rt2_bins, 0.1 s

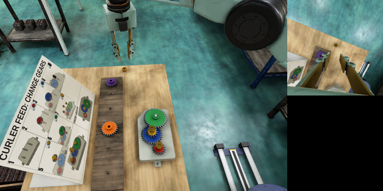R 864 -724 142, 0 0 -100, -97 -24 0, 42. Base. Camera 808 -12 719, -3 -62 -78, -100 6 -1

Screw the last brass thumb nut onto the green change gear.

0 129 126 128 128 129 131 194 128 128 128
